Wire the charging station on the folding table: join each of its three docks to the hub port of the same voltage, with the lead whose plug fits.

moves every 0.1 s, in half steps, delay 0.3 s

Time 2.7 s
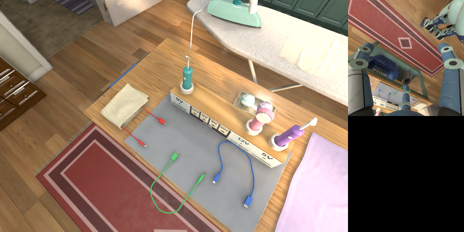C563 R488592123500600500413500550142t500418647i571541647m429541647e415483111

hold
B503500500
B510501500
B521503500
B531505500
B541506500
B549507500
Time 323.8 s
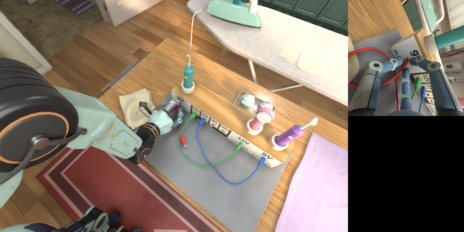C563 R498650338551536578582453468021t500481647i516509647m484509647e453543275

R488468486i501501500
R483466480
R488478488
hold
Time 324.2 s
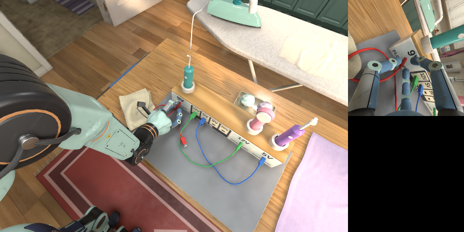C563 R496646336551536578582453468025t500480647i517510647m483510647e452538274

hold
hold
R501500494498514502500
R502498490495526505500
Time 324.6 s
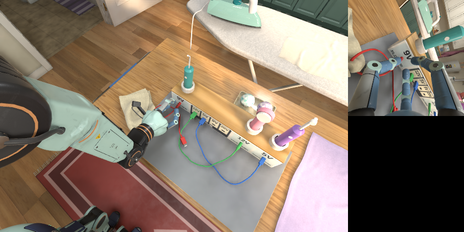C563 R494642334551536578582453468026t500479647i518511647m482511647e451535273

R502496490495532507500
R502496490495532507500
R502498488495532507500
R504498487493534507500
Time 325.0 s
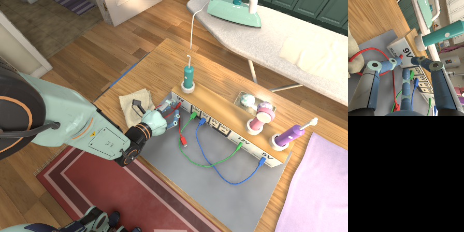C563 R495642333559539571579454459026t500479647i518511647m482511647e446532275

R502498490493534507500
R502498490495532507500t500499500m499500500
R502498490495532509500
R502498490493534509500
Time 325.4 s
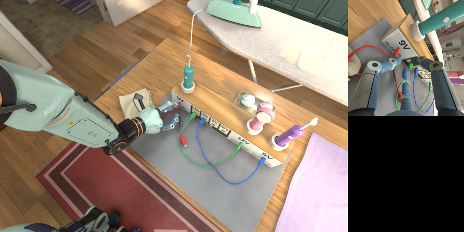C563 R496642329572545554570456443026t500479647i518511647m482511647e439529278

R502496490493534507500
R505496491495532507500
R507500491497532507500
R507504491499534506500
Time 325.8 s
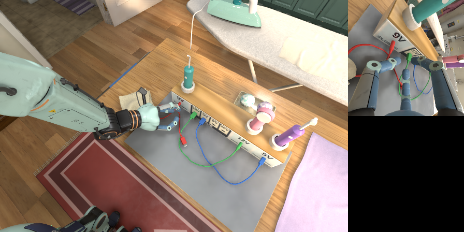C563 R497642326579551533557458430027t500478647i518511647m481511647e434528280

R505504493499534504500
R505504493501532504500
R505506493501532504500
R507506493501532504500
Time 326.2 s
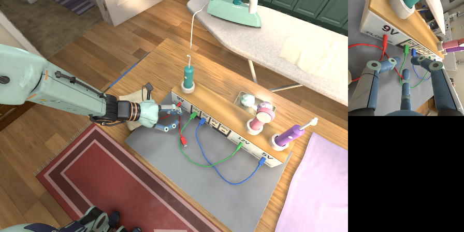C563 R498642324582555513540459418027t500478647i518511647m481511647e431529282

R509506493501534506500
R507506493501534506500
R507506493501532504500
R507508493501532504500
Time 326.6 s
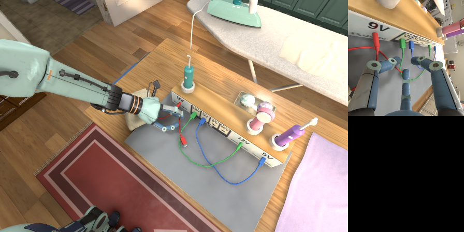C563 R500643322581558493521460411027t500478647i518511647m481511647e431533285

R507508491501532504500
R507506493501532506500
R509506493501532506500
R509508491501532504500
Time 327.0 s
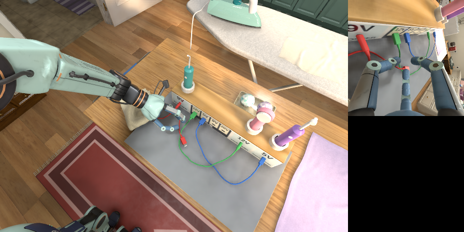C563 R501645320575561474500461408027t500478647i518511647m481511647e433539287

R509506491501532504500
R507506493501530504500
R503504495500518502500
hold
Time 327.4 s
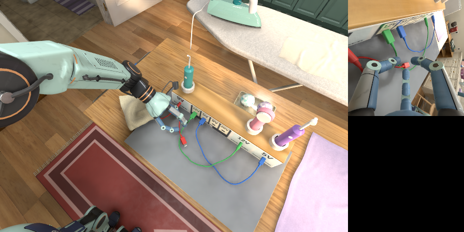C563 R502646317564564458479461410027t500478647i518511647m481511647e436546288

R500500500500502500500
hold
hold
hold
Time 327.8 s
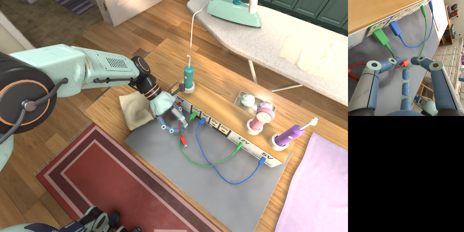C563 R503647316558565451470461413027t500478647i518511647m481511647e437550288

hold
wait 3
R503500495505508507500
R505500491510516515500
R506498489513518518500
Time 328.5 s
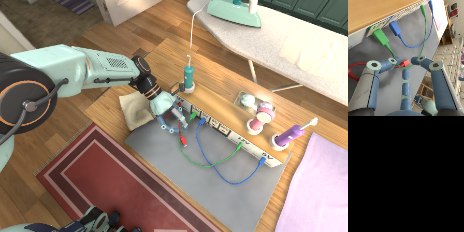C563 R503647316558565451469461413027t500478647i518511647m481511647e437550288

R506500489511520519500
R504500489511520519500
R506502489511520519500
R506502489513520518500
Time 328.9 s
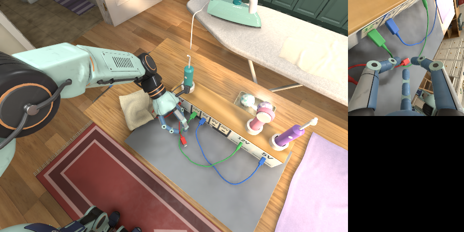C563 R503647314546574450464464414027t500478647i518511647m481511647e442548285

R508502489513520518500t500501500m501500500
R506500489513520518500
R506502489511518519500
R506504487508516515500
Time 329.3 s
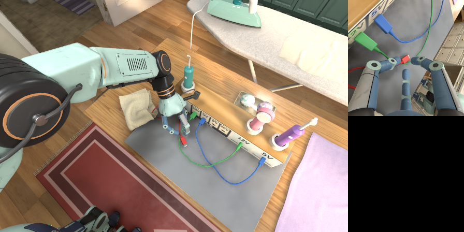C563 R504648312528583451456466417027t500478647i518511647m481511647e447548282

R502508488508512511500
R502512488
R502516490500502502500
R502520490
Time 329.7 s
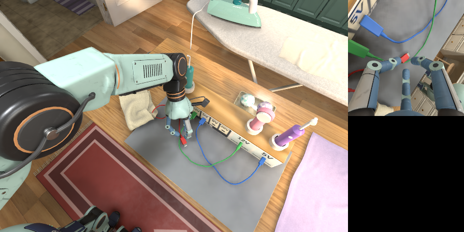C563 R505649309511589455449466421026t500479647i518511647m482511647e452549278

R502518490
R501510494
hold
hold
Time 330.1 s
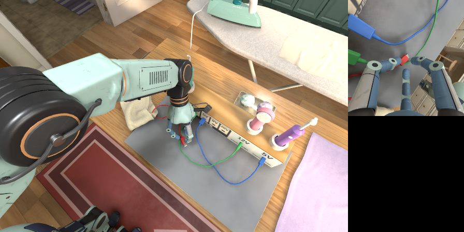C563 R505652307509589456449466421026t500479647i518511647m482511647e453550278

R500500500
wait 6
R502502500
R502506502
R502508502
R502508500
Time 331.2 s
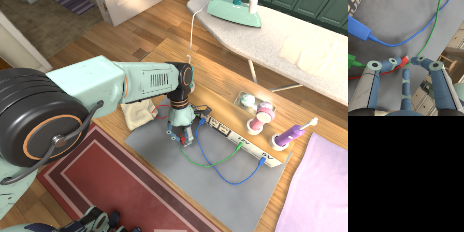C563 R505653307509589456449466421026t500479647i518511647m482511647e454550278

R502506500
R500506500
R500506500
R500504500
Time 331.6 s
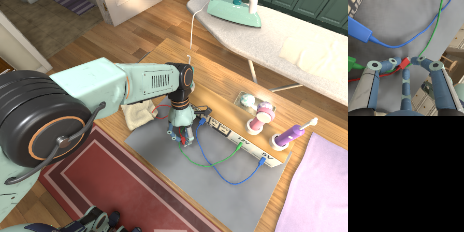C563 R506655307509589456449466421026t500479647i518511647m482511647e454552278

R500502500
hold
hold
Rt500505500i496497500m504497500
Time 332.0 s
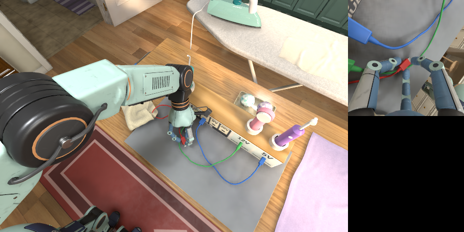C563 R506656307509589456449466421026t500479647i518511647m482511647e454552278

hold
Rt500505500i495497500m505497500
Rt500500499i495497500m501499500
Ri495497500
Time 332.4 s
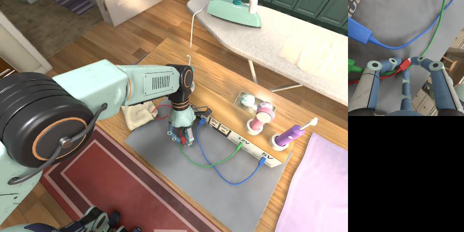C563 R506656307509589456449466421022t500482647i517510647m484510647e454552278

Ri495497500m500499499
Ri495497500
Rt500499500i495497499
Ri495497499
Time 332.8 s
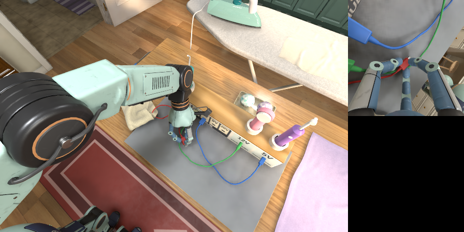C563 R506656307509589456449466421017t500482646i511506647m484509648e454552278

Rt500506498i492496495m509494496
Rt500513494i485492489m518490490
Rt500519490i480488483m525486483
Rt500517491i483490487
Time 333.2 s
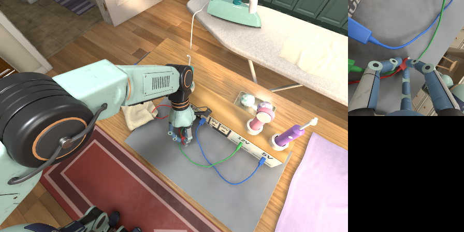C563 R506656307509589456449466421013t500481646i505503646m484509647e454552278

Ri487492490m521485484
Rt500514493i491495493m515486488
Ri499499501m510490492
Rt500495505i518510516m491500507
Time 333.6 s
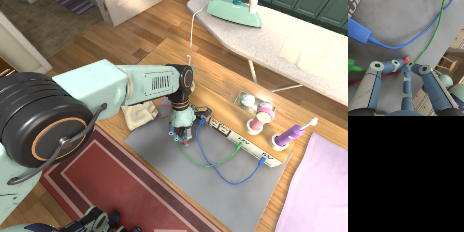C563 R506656307509589456449466421004t500489643i491495635m497507642e454553278

Rt500497505m491500507
Rt500504503m493499506
Ri514508510m500496502
Rt500507499
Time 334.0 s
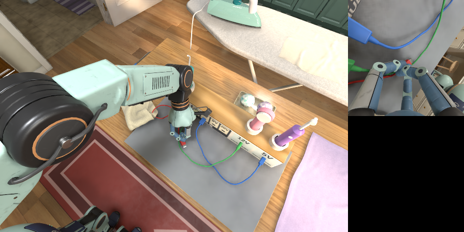C563 R506656307509589456449466421004t500490645i488493635m498506643e454552278

Rt500506498i511505507m498495499
Rt500507497i510504506m499494498
Rt500508496i509503505m500493497
Rt500508496i508502505m502491497
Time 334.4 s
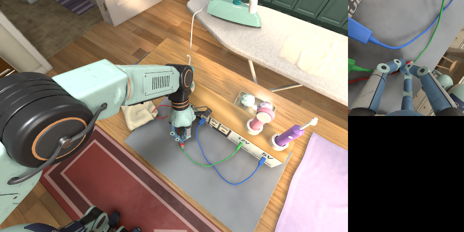C563 R506656307509589456449466421003t500491649i492497639m496509648e454552278

hold
hold
hold
hold
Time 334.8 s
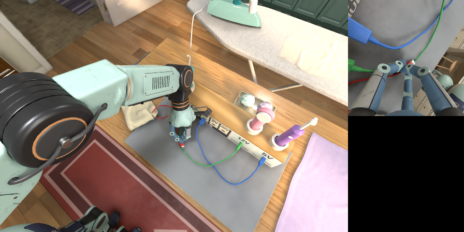C563 R506656307509589456449466421003t500492648i491498639m495510647e454552278

hold
R500496500
R500492500m502492498
R500490500t500505497i511503506m500493498
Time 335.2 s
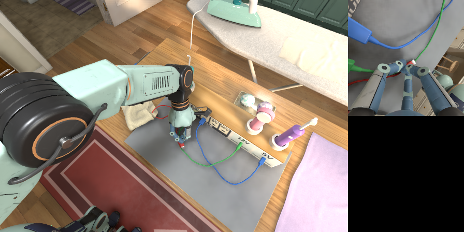C563 R506656307509589456449466421003t500492648i491498639m495510647e454552278

R500490500t500500498i516506507m498494499
R500490500t500492499i523510508m491498500
R500490500t500497499i519508508m496498500
Rt500490499i523512507m490502499
